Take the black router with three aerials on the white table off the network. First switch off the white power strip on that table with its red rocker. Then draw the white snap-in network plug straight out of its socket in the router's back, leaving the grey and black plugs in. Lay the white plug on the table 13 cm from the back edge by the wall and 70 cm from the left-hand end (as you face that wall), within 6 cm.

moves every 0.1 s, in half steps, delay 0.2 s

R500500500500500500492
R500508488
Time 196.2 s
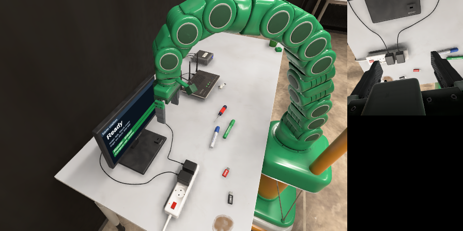C546 R497619371499600500543500590094e563543383

R499518469500500500483
R500530447
R499542428500500500482
R500548415
R500548410500498500481
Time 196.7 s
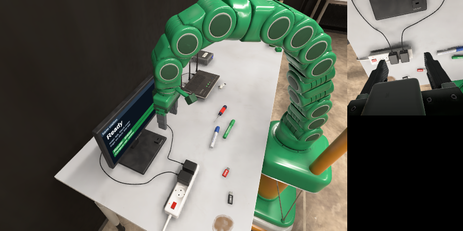C546 R496624363499600500543500590063e562545379

R497548407
R496550408497500501481
R496552408497500501500
R497554411500498500486
R500558415
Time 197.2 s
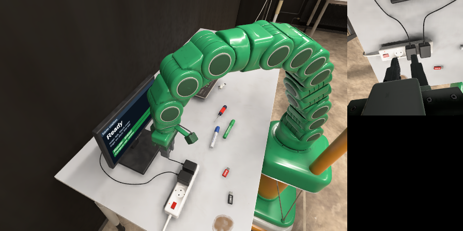C546 R496638338500600500543500590021e558554363

R501564425
R499572440
R497578452497500501492
R499580469
R501578482
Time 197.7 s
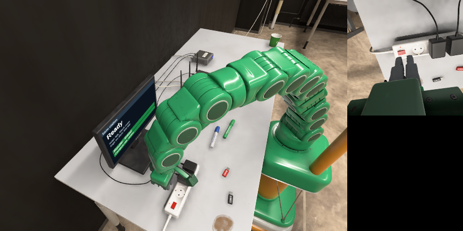C546 R496656318501600501541499591002e553566348

R500566488
R500548496
R500530500
hold
R502502501
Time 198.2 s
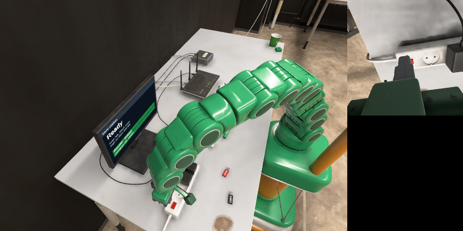C546 R495673314500600500542500591000e549576342

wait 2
R505506496
R510514487500502500500
R513518482
R512520484500502500500
R508518491
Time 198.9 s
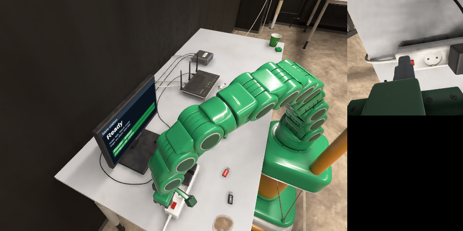C546 R497675313500600500542500591000e550577341

R503512495
R499508497
R498510499
R499504502
R501496503
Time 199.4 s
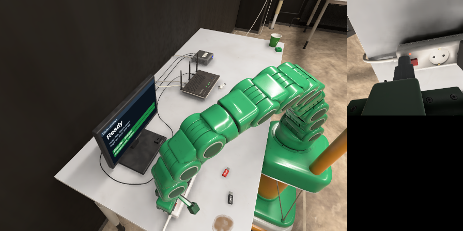C546 R498680310500600500543500590000e550579339

R501478503
R499456502
R498458499
R500480500
hold
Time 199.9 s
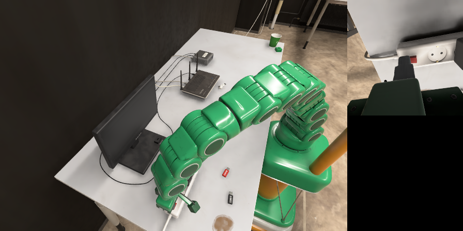C546 R498675310500600500543500590000e551577340

hold
R501496503
R505478507
R509460517
R515444534
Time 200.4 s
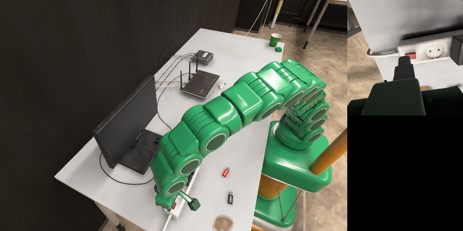C546 R498672311500600500543500590000e552575340

R523438554500502500514
R531448572499502502506
R537468585499500502503
R541484594500500500500
R542492597501502498504e533464569
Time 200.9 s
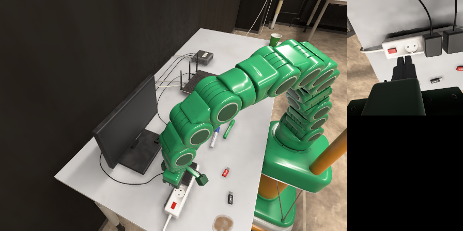C546 R504659324499600499544502590002e560563349

R539494598500502500500
R542498597501502498503
R541496599500502500500
R542498597
R541496599
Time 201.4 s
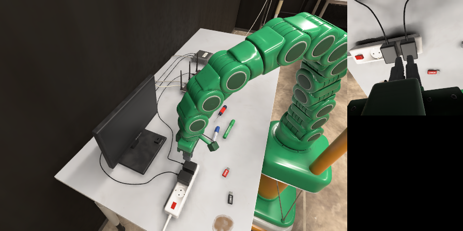C546 R515657351499600498545503589009e570554367

R540496596500502500505
R539496598
R542498597
R539496598500502500500
R539498598498502499504
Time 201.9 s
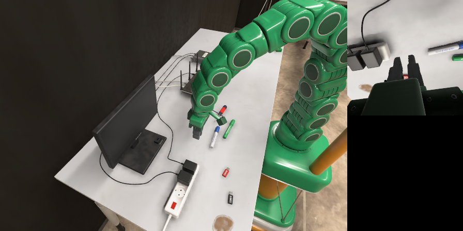C546 R526657377498600496546504588014e579548387

R540498596
R539496598
R537496598500502500500
R536498600500502500504
R531500600500502500500e535500577
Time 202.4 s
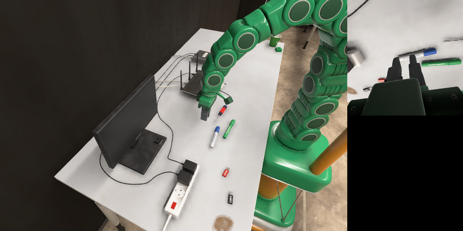C546 R537656404498600495547506588018e589546407

R528500598499502502500
R523500602
R517502604499500502503
R510504604
R503504605499502502500
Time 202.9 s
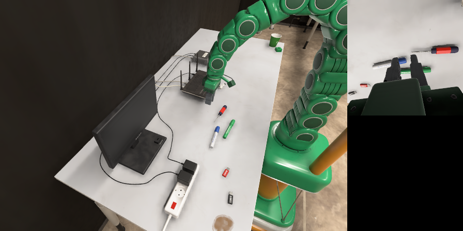C546 R545657431496600493549508587025e599546428

R496508605499502502500
R489510606499500502500
R478510605499500502500
R470512602499500502500
R465514600499500502500
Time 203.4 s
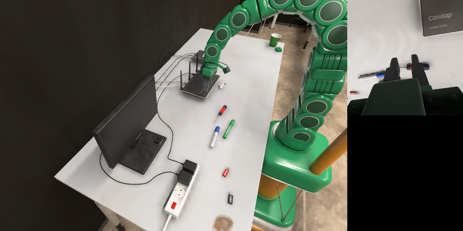C546 R545658459495599490549511586025e601551450

R461514598498500503500
R453512593
R441514581501502503500
R431510567
R426512555502500501500
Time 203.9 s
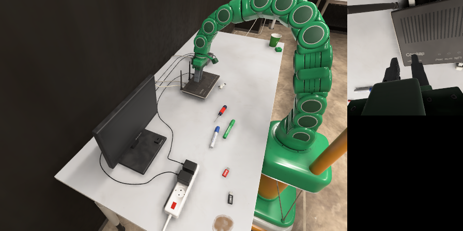C546 R534662485494599487549514586025e593560468

R423510547
R427510540
R440506533
R459508520
R478504511
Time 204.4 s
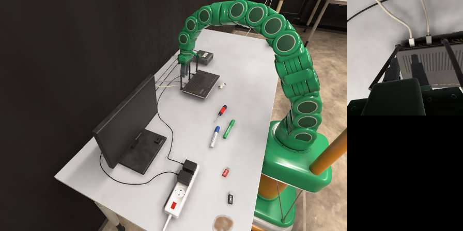C546 R515664497494599486549515586025e574570473

R491502504
hold
hold
R503516502
R510536503
R511550501500498500500
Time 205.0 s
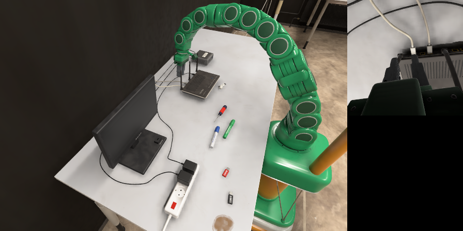C546 R511665499493599487549514586025e569573473

R509556500
R509556500
R507552499
R504544500
R505536498
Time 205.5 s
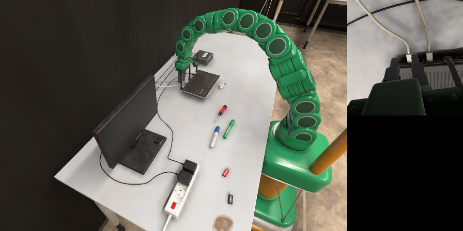C546 R513678500493599487548514586025e568579477

R507524495
R508514493
R509506496
R509500496
R505498498
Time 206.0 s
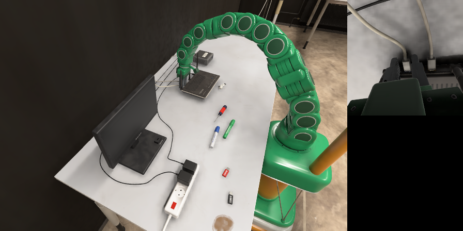C546 R515687499493599487548514586025e568583478

hold
R502500501500500500475
hold
hold
hold
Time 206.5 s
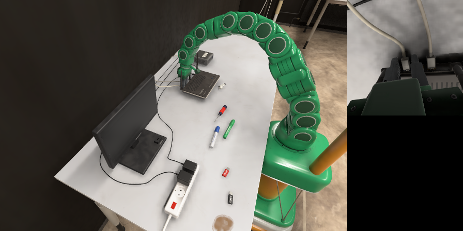C546 R516687498493599488548514586017e570583478

hold
hold
R500500500502502505500
R498500499504502509500
R498500499505502512500
R498500499505502512500
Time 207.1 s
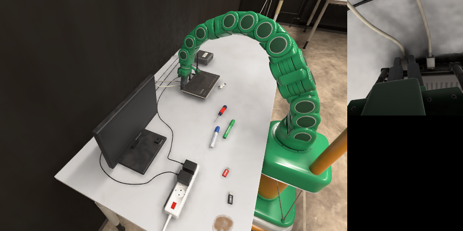C546 R516687499491599489548514587013e570582478

R496498503504502509500
R494498503
R487498507501500503500
R483498509
R482498511
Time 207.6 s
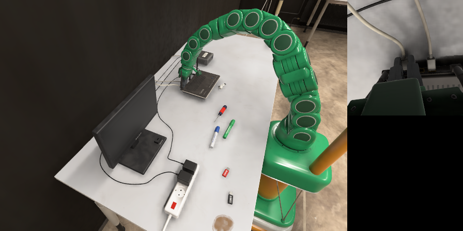C546 R515687499484598492548514586013e575581478

R483500509
hold
hold
hold
R500500500
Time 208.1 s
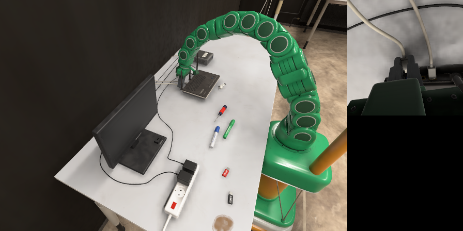C546 R511687501483598493548515586013e572583479

hold
hold
hold
hold
hold
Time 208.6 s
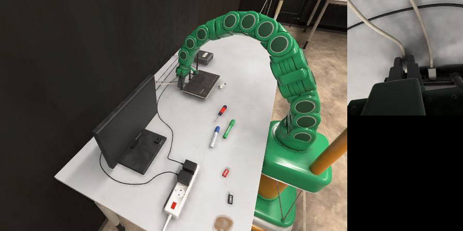C546 R511687501483598493548515586013e572583479

hold
hold
hold
hold
R492494507498500495500
R481488514495498488500
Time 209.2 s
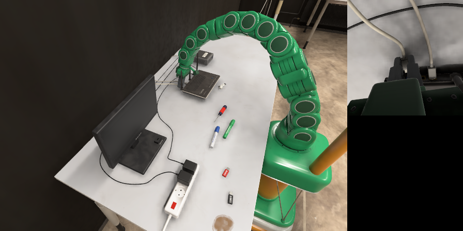C546 R511687501483598493548515586012e572583479

R474476518497498485500
R470458520502498485500
R470440520508500486500
R472432517513500489500
R479438513516500493500
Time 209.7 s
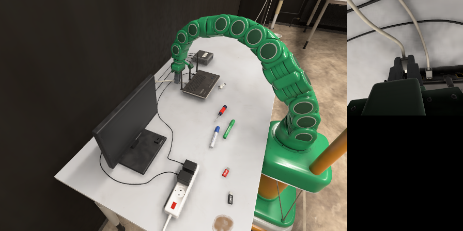C546 R506680505495599491548511587012e561584477

R487454511512500495500
R492474507
hold
hold
hold
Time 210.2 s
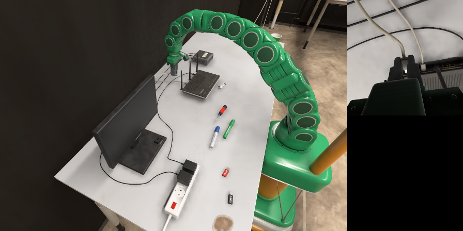C546 R502668507500600500549500587012e554579470

hold
hold
hold
hold
hold
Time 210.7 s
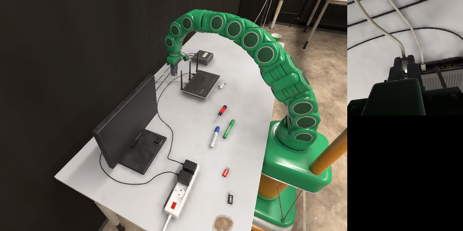C546 R502669507500600500549500587012e554579470

hold
hold
hold
hold
hold
